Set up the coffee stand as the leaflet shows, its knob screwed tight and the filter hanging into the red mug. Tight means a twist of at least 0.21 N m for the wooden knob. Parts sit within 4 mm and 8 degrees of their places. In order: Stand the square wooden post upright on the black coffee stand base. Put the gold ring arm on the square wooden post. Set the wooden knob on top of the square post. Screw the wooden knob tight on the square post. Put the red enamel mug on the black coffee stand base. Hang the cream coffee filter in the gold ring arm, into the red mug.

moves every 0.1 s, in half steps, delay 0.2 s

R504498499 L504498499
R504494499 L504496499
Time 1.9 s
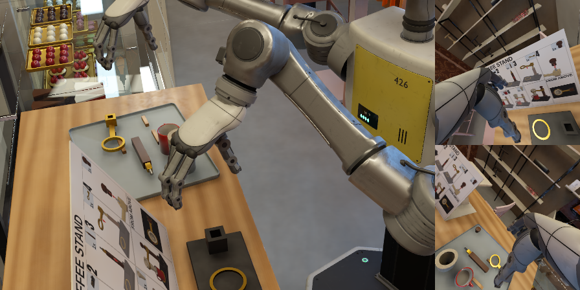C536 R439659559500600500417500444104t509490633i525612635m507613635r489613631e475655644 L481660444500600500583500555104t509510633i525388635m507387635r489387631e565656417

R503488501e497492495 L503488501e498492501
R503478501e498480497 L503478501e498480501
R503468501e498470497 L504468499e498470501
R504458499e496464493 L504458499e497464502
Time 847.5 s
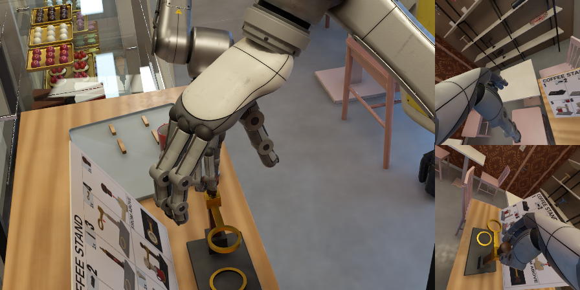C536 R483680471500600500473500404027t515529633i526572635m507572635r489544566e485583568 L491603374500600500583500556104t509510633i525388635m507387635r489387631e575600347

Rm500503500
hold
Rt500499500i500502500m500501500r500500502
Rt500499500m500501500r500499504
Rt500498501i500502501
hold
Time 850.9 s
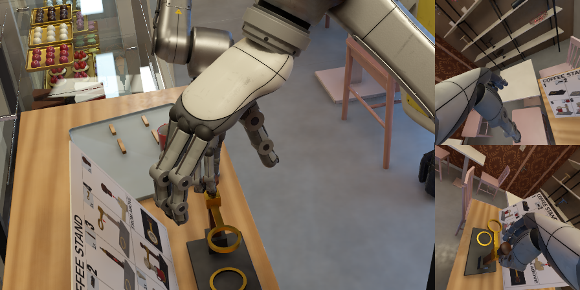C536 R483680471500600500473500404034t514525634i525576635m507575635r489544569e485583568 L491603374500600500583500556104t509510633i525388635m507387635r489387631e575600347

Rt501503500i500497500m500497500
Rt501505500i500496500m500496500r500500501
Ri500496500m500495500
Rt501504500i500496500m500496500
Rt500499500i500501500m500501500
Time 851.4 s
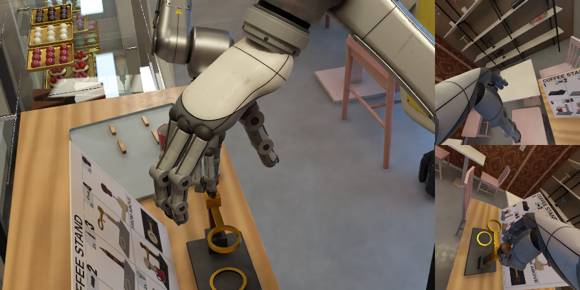C536 R483680471500600500473500404028t515529634i525573635m507572635r489544571e485583568 L491603375500600500583500556104t509510633i525388635m507387635r489387631e575600347

Rt500508498i500497499m500497499r500500498
Rt501513497i499496499m500495498r500500497
Rt501510497i499496499m500496498r500500497
Rt501511497i499496499m500495498r500500497
Rt501513497i500495499m499494498r500500497
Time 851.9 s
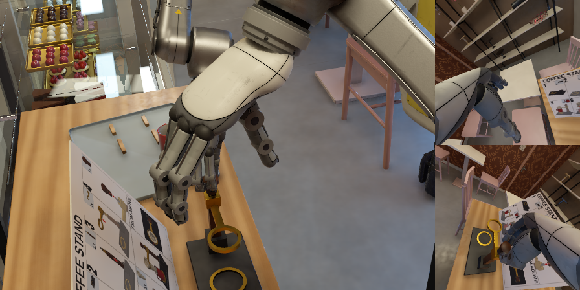C536 R483680471500600500473500404023t515531634i525570635m507571635r489544569e485583568 L491603375500600500583500556104t509510633i525388635m507387635r489387631e575600347

Rt501515496i500494499m499493498r500500497
Rt501515496r500500497
Rt501515496i499493499m500492498r500501497
Rt500508498i499497499m500496499r500500499
Rt500501500i500501500m500501500r500500502
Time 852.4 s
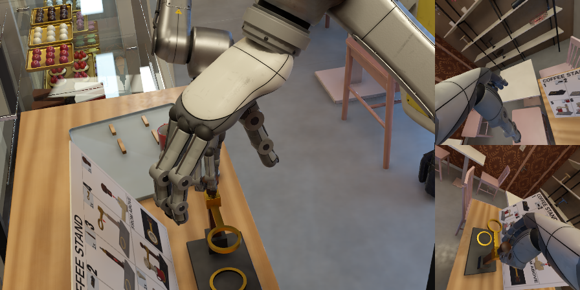C536 R483680471500600500473500404022t516532634i526570635m506570635r489544565e485583568 L491603375500600500583500556104t509510633i525388635m507387635r489387631e575600347

Rt500499500
Ri500501500m500501500
Ri500501500m500501500
Rt500499500i500502500m500502500
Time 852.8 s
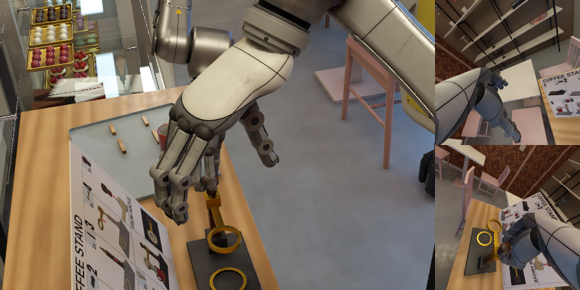C536 R483680471500600500473500404026t515529634i526571635m506572635r489544566e485583568 L491603374500600500583500556104t509510633i525388635m507387635r489387631e575600347

Rt500497500i500504500m500504500
Rt499497500
Rm500501500
Rt500498500i500501500m500501500r500499502
Ri500501500r500499504
Ri500501500r500500504
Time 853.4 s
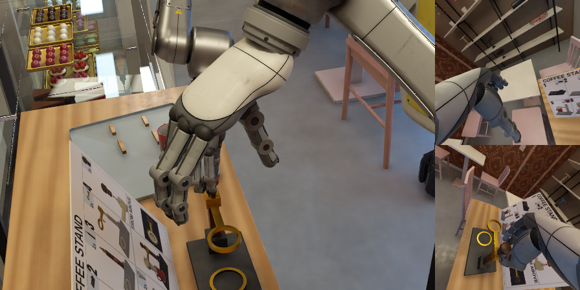C536 R483680471500600500473500404033t515526634i526575635m506575635r489544566e485583568 L491603374500600500583500556104t509510633i525388635m507387635r489387631e575600347

Rt500499500i500501500
Rr500500502
Rt501503500i500497500m501497500
Rt501505500i500496500m501496500r500500501
Ri500496500m500496500
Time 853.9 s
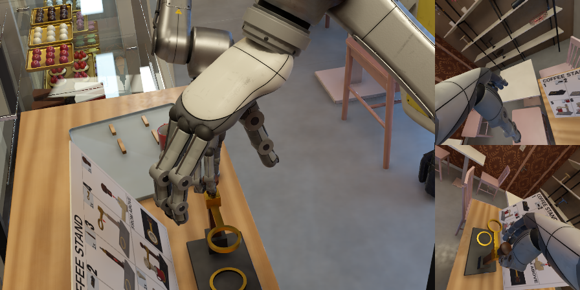C536 R483680471500600500473500404034t514526634i526575635m506576635r489543571e485583568 L491603374500600500583500556104t509510633i525388635m507387635r489387631e575600347

Rt501504500i500496500m500496500
Rt500499500i500501500m500501500
Rt500508498i499497499m500497499r500500498
Rt501515495i499494498m500493497r500500497
Rt501510498i499496500m500496499r500500497
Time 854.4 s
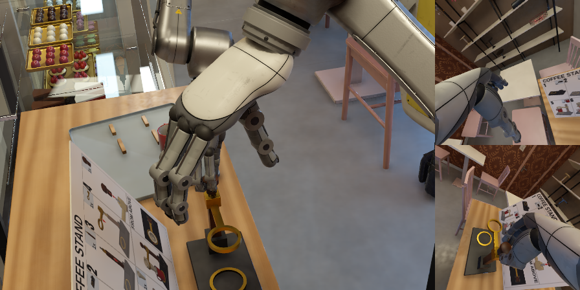C536 R483680471500600500473500404026t515530634i525571635m507572635r489543571e485583568 L491603375500600500583500556104t509510633i525388635m507387635r489387631e575600347

Rt500509498i500497500m500496499r500500497
Rt500511497i500496499m499495498r500500497
Rt501514496i499494498m499493497r500500497
Rt501514496r500500497
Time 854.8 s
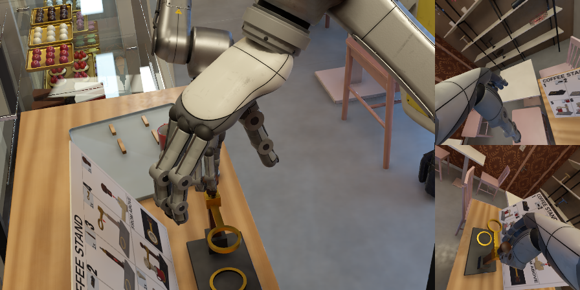C536 R483680471500600500473500404023t515531634i525570635m507571635r489544567e485583568 L491603375500600500583500556104t509510633i525388635m507387635r489387631e575600347

Rt501516496i499493498m500492498r500501497
Rt500508498i500497499m500496499r500500499
Rt500499500i501500500m500501500r500500502
Ri500501500
Ri500501500m500501500
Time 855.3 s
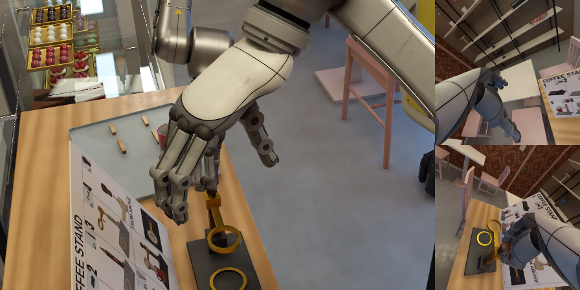C536 R483680471500600500473500404023t515531634i525570635m506571635r489544564e485583568 L491603375500600500583500556104t509510633i525388635m507387635r489387631e575600347

Rt500500499i500501500m500501500
Rt500499500i500502500m500502500
Rt500497500i500503500m500504500
Ri500503500m500503500
Rm500501500
Rt500498500i500502500m500501500r500500503
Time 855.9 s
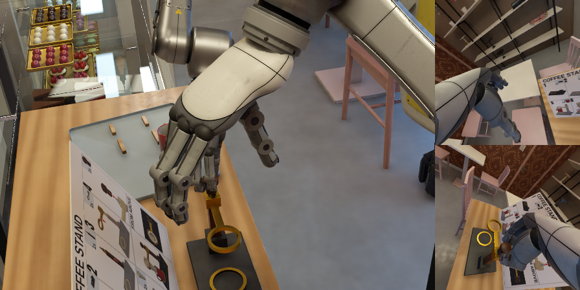C536 R483680471500600500473500404030t515528634i526573635m506575635r489544566e485583568 L491603374500600500583500556104t509510633i525388635m507387635r489387631e575600347

Ri500502500r500500504
hold
Rt500499501m500501501r500500502
hold
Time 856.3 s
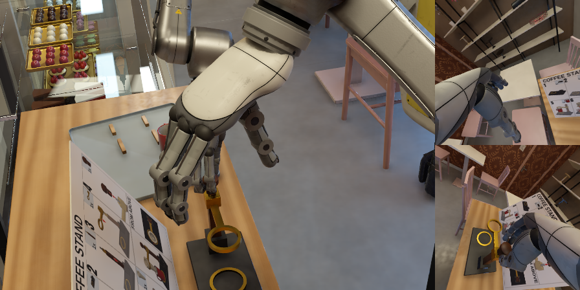C536 R483680471500600500473500404035t514525634i526576635m506576635r489544570e485583568 L491603374500600500583500556104t509510633i525388635m507387635r489387631e575600347

Rt500502501i500498501m500498501r500500501
Rt501505500i500497501m500495500
Rt501506500i500496501m500494500
Rt501506500i500494500m501494500
Rt501506499i499496499m500497499
Rt501514496i499493498m500494497r500500497
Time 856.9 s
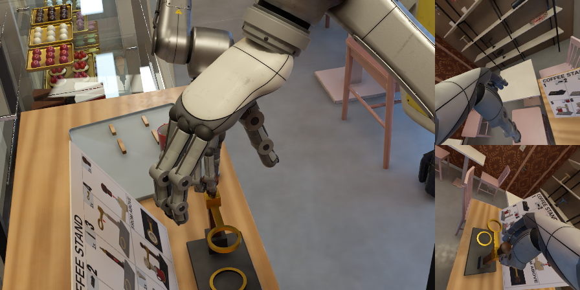C536 R483680471500600500473500404027t515529634i526573636m506572636r489544571e485583568 L491603375500600500583500556104t509510633i525388635m507387635r489387631e575600347

Rt501517494i499493497m499493496
Rt501511497i500496499m500495498r500500497
Rt501512497i499495499m500494498r500500497
Rt501514497i499494499m500493498r500500497
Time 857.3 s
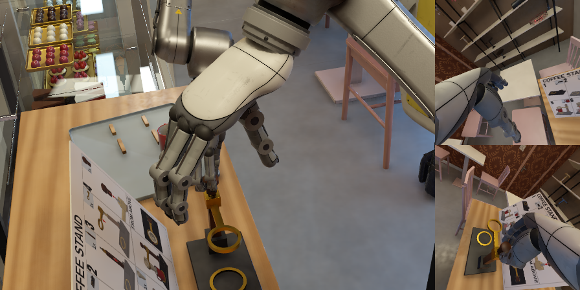C536 R483680471500600500473500404022t515532634i526569635m506570635r489544568e485583568 L491603375500600500583500556104t509510633i525388635m507387635r489387631e575600347

Rt501514496r500500497
Rt500507498i500497499m500496499r500500499
Rt500500499i500501500m500501500r500500502
Rt500499500
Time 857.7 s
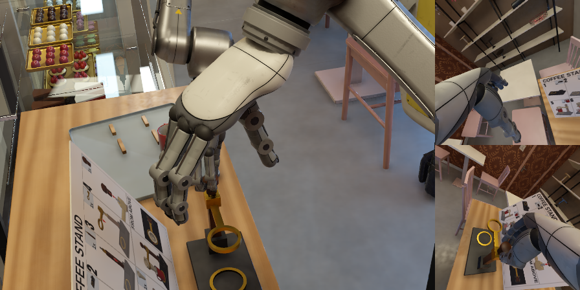C536 R483680471500600500473500404023t515531634i526569635m506570635r489544565e485583568 L491603375500600500583500556104t509510633i525388635m507387635r489387631e575600347

Ri500501500m500501500
Rt500499500i500501500m500501500
Ri500502500m500502500
Rt499496500i500505500m500505500
Rm500504500
Rr500500501
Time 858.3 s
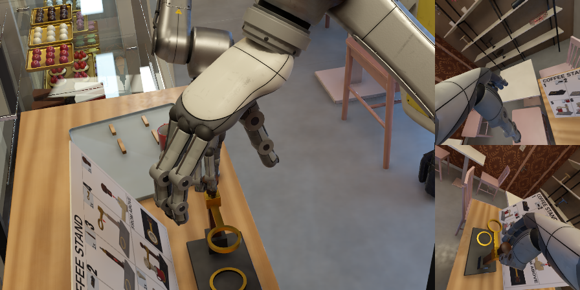C536 R483680471500600500473500404028t515529634i526572635m506573635r489544567e485583568 L491603374500600500583500556104t509510633i525388635m507387635r489387631e575600347

Ri500502500r500500502
Rr500500503
Rr500500503
hold
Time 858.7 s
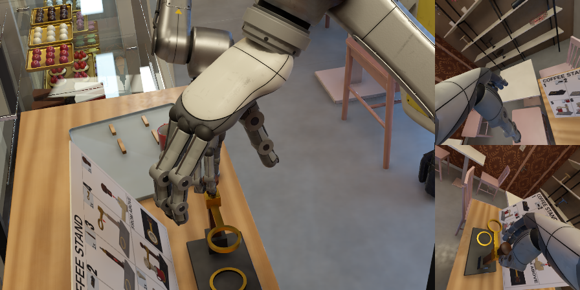C536 R483680471500600500473500404035t514525634i526576635m507576635r489544569e485583568 L491603374500600500583500556104t509510633i525388635m507387635r489387631e575600347

hold
Rt501504500i500496500m500496500
Rt501505500i500495500m500495500
Rt501505500i500495500m500495500
Rt501504500i500495500m500495500
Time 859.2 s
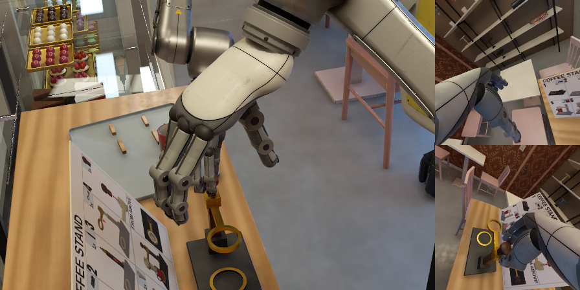C536 R483680471500600500473500404029t515528634i526573635m506573635r489544571e485583568 L491603374500600500583500556104t509510633i525388635m507387635r489387631e575600347

Rt500504499i500498499m500498499
Rt501512497i499495499m500495498r500500498
Rt502519494i499493497m500492496r500500497
Rt501518495r500500497
Rt501515496i499493498m500492497r500500497
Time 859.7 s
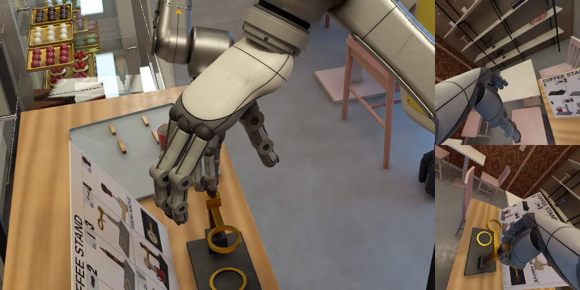C536 R483680471500600500473500404024t515531634i526570635m507571635r489544571e485583568 L491603375500600500583500556104t509510633i525388635m507387635r489387631e575600347

Rt501515496r500500497
Rt501515496r500500497
Rt501515496r500500497
Rt501515496r500501497
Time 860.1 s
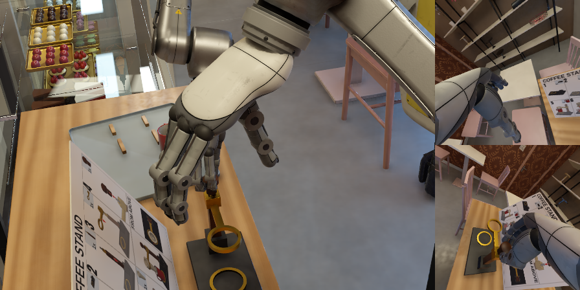C536 R483680471500600500473500404022t515532634i526569635m507570635r489544566e485583568 L491603375500600500583500556104t509510633i525388635m507387635r489387631e575600347

Rt500507498i499497499m500496499r500500499
Rt500501500i500501500m500499500r500500502
Rt500499500m500501500
Ri500501500
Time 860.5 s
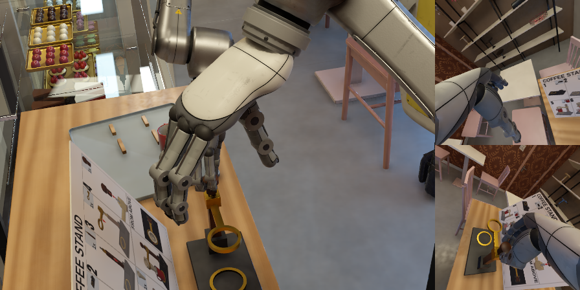C536 R483680471500600500473500404024t515531634i526570635m507571635r489544564e485583568 L491603375500600500583500556104t509510633i525388635m507387635r489387631e575600347

Rt500499500i500501500m500501500
Ri500501500m500501500
Rt499496500i500504500m500505500
Rm500504500
hold
Ri500502500r500499503
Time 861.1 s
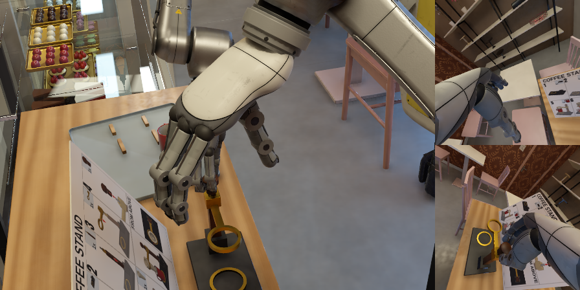C536 R483680471500600500473500404032t515526634i526574635m507575635r489544565e485583568 L491603374500600500583500556104t509510633i525388635m507387635r489387631e575600347

Rr500499504
Rr500500504
Ri500501500m500501500r500500503
hold
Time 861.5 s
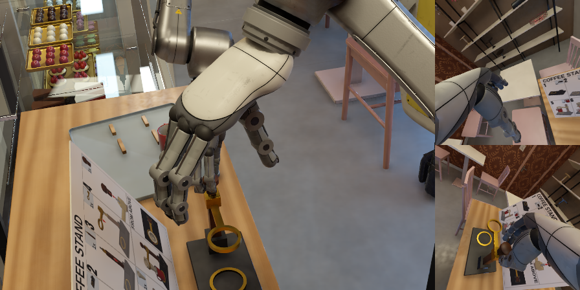C536 R483680471500600500473500404034t514525634i526575635m507576635r489543569e485583568 L491603374500600500583500556104t509510633i525388635m507387635r489387631e575600347

Rt501504500i500498500m500497500
Rt501505500i500497500m500495500r500500501
hold
Rt501504500i500497500m500495500
Rt500499500i500497500
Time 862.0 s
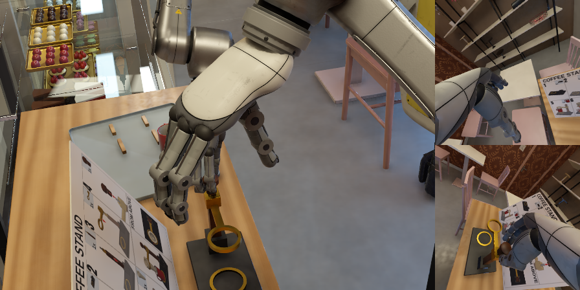C536 R483680471500600500473500404029t515529634i526574635m507573635r489543571e485583568 L491603374500600500583500556104t509510633i525388635m507387635r489387631e575600347

Ri500497501m500499500
Rt500501500i500500501
Rt501509498i500499499m500496498r500500499
Rt501513497i499497498m500494498r500500497
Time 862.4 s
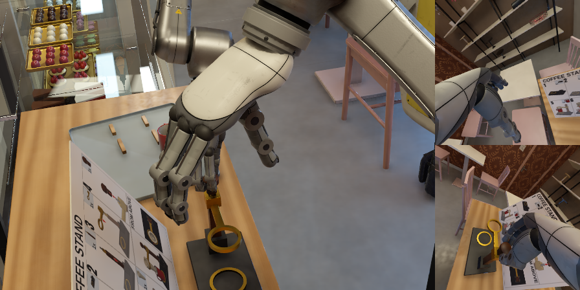C536 R483680471500600500473500404026t515529634i526571636m507571635r489543572e485583568 L491603374500600500583500556104t509510633i525388635m507387635r489387631e575600347

Rt501511497
Rt501512497i499497499m500493498r500500497
Rt500506499i500498500m500497499r500500499
Rt500499500i501500500m500501500r500500502
Ri500501500
Rt500499500m500501500
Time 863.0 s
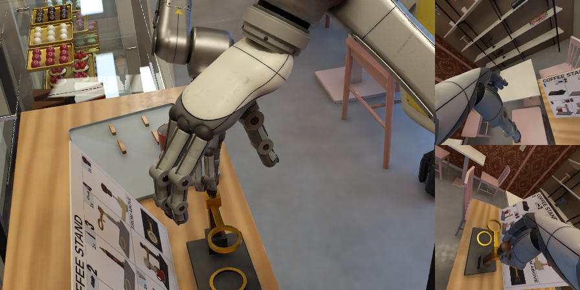C536 R483680471500600500473500404024t515530634i526570635m507571635r489543568e485583568 L491603375500600500583500556104t509510633i525388635m507387635r489387631e575600347

Rt500499500i500502500m500501500
Rt500499500i500502500m500502500
Rt499497500i500503500m500503500
Rm500503500
Rm500503500
Ri500502501
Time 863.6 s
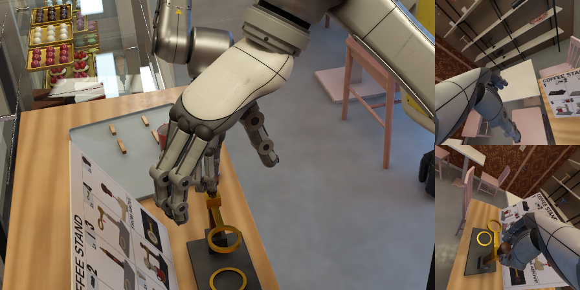C536 R483680471500600500473500404032t515526634i525574635m507575635r489543570e485583568 L491603374500600500583500556104t509510633i525388635m507387635r489387631e575600347

Rt500499500r500500501
Rm500501500
Ri500501500
hold
Rt501504500i500496500m500496500
Rt501505500i500495500m500495500
Ri500495500m500495500
Rt501504500i500495500m500495500
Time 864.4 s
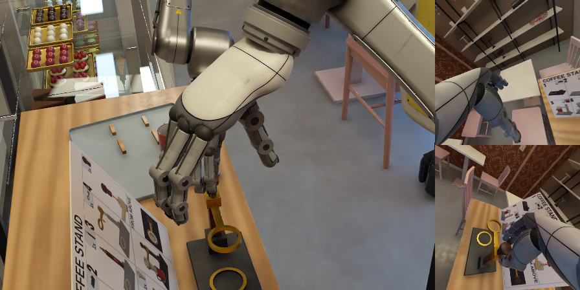C536 R483680471500600500473500404032t515527634i525574635m507575635r489543571e485583568 L491603374500600500583500556104t509510633i525388635m507387635r489387631e575600347

Rt500502499i500499499m500499499
Rt501511497i499496499m499496498r500500498
Rt502520494i499492497m499492496r500500497
Rt502522493i499490497m499490496r500500497
Rt502522493i499489497m500490496r500500497
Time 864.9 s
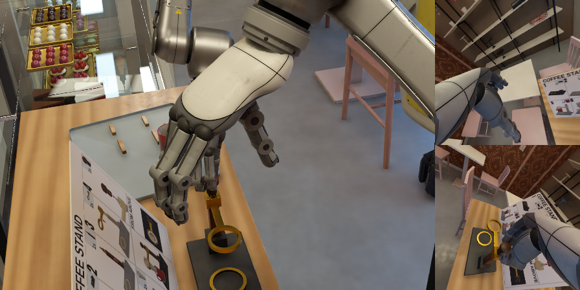C536 R483680471500600500473500404023t515531633i525570635m506570634r489543570e485583568 L491603375500600500583500556104t509510633i525388635m507387635r489387631e575600347

Rt501515496i499493498m500493498r500500497
Rt500514496r500500497
Rt500514496r500500497
Rt500514496m500494498r500501497
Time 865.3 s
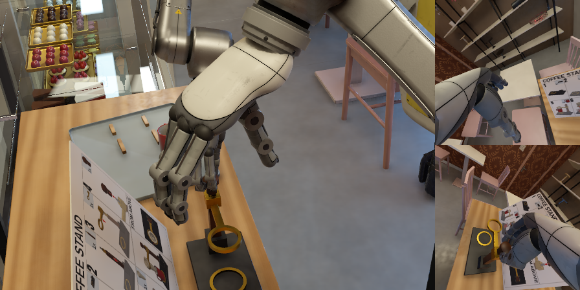C536 R483680471500600500473500404022t515531634i526569635m506570635r489543566e485583568 L491603375500600500583500556104t509510633i525388635m507387635r489387631e575600347

Rt500507498i499497499m500497499r500500499
Rt500501500i501500500m500499500r500500502
Rt500499500i500501500m500501500
hold
Rt500500499i500501500m500501500
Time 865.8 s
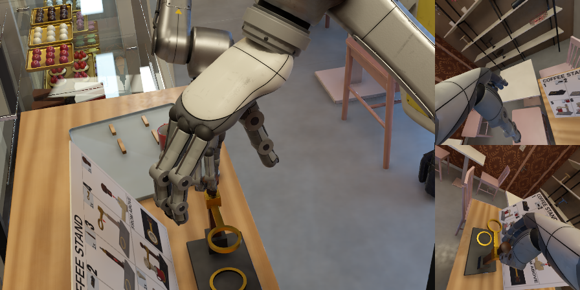C536 R483680471500600500473500404025t515529634i526570635m506571635r489544566e485583568 L491603374500600500583500556104t509510633i525388635m507387635r489387631e575600347

Rt500499500i500502500m500502500
Rt499497500i500504500m500505500
Rt499496500m500504500
Rt500497500
Ri500502500m500501500r500500503
Rr500500504
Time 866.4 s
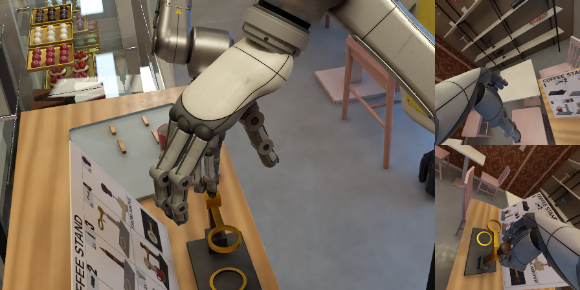C536 R483680471500600500473500404034t514525634i526574635m506575635r489544566e485583568 L491603374500600500583500556104t509510633i525388635m507387635r489387631e575600347

Rm500501500r500500504
Ri500501500r500500503
hold
Rt500502500i500498500m500497500
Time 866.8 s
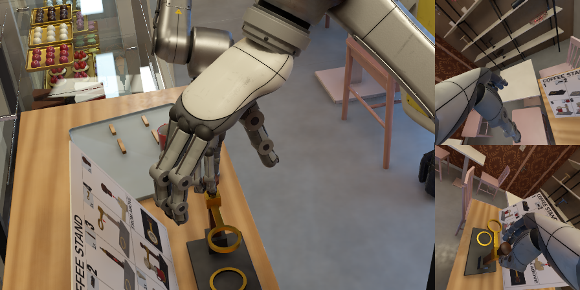C536 R483680471500600500473500404035t514525634i526576635m506576635r489544571e485583568 L491603374500600500583500556104t509510633i525388635m507387635r489387631e575600347

Rt501504500i500497500m500496500
Ri500497500m500496500
Ri500497500m500496500
Rt500502500i500497500m500496500
Rt500503500i500497500
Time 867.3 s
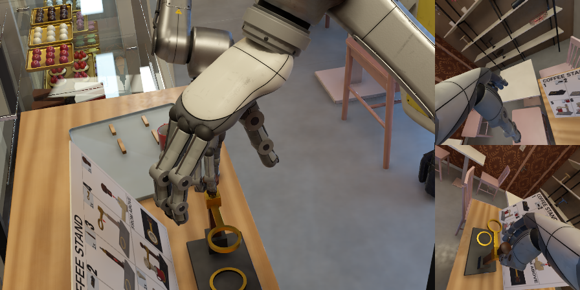C536 R483680471500600500473500404028t515528634i526573635m506572635r489544571e485583568 L491603375500600500583500556104t509510633i525388635m507387635r489387631e575600347

Rt500500501i500497500m501500500
Rt500505499i499499500m500498499r500500499
Rt501510497i499498499m500495498r500500497
Rt501511497i499497499
Rt501512497i499495499m500494498r500500497
Rt501513496i499494498m500493497r500500497
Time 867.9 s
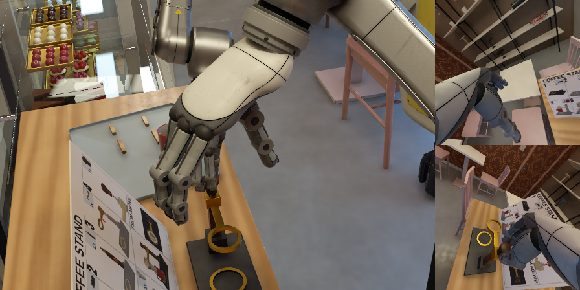C536 R483680471500600500473500404024t515530634i525570635m507570635r489544569e485583568 L491603375500600500583500556104t509510633i525388635m507387635r489387631e575600347

Rt501513496r500500497
Rt501515496i500493498m499491497r500500497
Rt501515497r500501497
Rt500508498i500497499m500496499r500500499
Rt500500499i499500500m501501500r500500502
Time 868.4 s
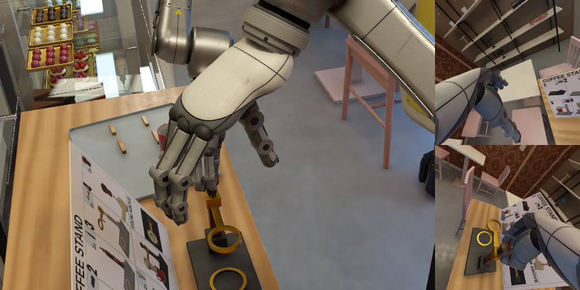C536 R483680471500600500473500404022t515531633i525569634m507569635r489544565e485583568 L491603374500600500583500556104t509510633i525388635m507387635r489387631e575600347

Rt500499500i499501500
Ri499501500m500501500
Rt500499500i500501500m500501500
Ri500502500m500502500
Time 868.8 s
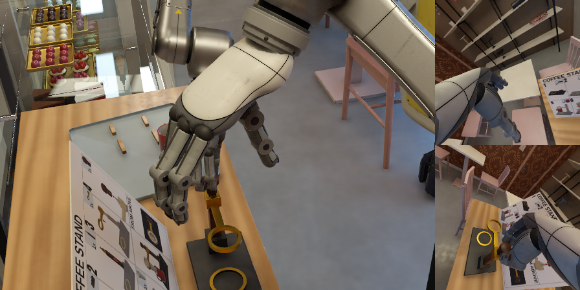C536 R483680471500600500473500404027t515528634i525571635m507571635r489544566e485583568 L491603374500600500583500556104t509510633i525388635m507387635r489387631e575600347

Rt500498500i500503500m500504500
Rt500498500m500503500
Rm500503500r500500501
Ri500502500m500502500r500500503
Rt500499500i500502500r500499504
Ri501502500m500501500
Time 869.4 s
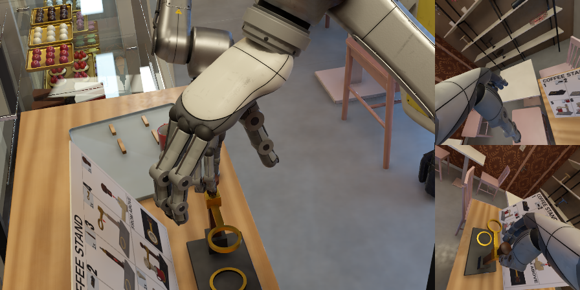C536 R483680471500600500473500404032t515526634i525574635m507575635r489544567e485583568 L491603374500600500583500556104t509510633i525388635m507387635r489387631e575600347

Rt500499500r500500502
Ri500501501
Rt500502501i500499501m500497501r500500501
Rt500503500i500497500m500495500
Rt501504500i500495500m500495500
Rt501505500i500495500m500495500
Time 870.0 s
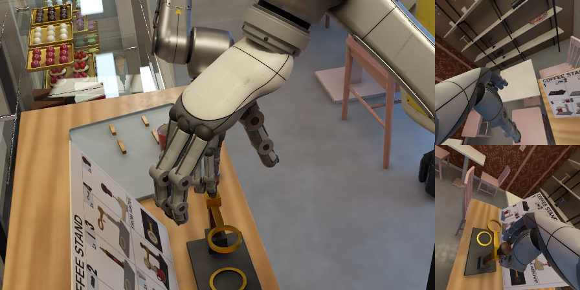C536 R483680471500600500473500404034t515526634i526576635m507576635r489543571e485583568 L491603374500600500583500556104t509510633i525388635m507387635r489387631e575600347

Ri500496500
Rt500502499i500499499m500498499
Rt501510497i499496498m500495497r500501498
Rt501517495i499493498m499492496r500500497
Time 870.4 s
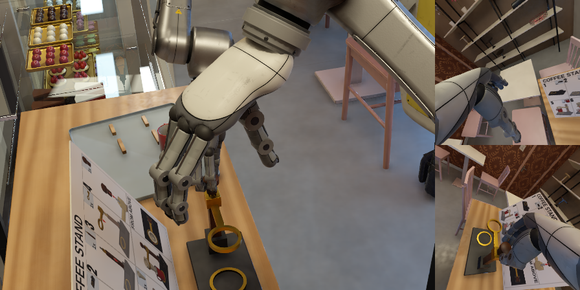C536 R483680471500600500473500404024t515530634i526570635m507570635r489543571e485583568 L491603375500600500583500556104t509510633i525388635m507387635r489387631e575600347

Rt501519494i499492498m499491496r500500497
Rt501519494r500500497
Rt501515496i499494499m500492498r500500497
Rt501514497r500500497
Rt500514496r500500497
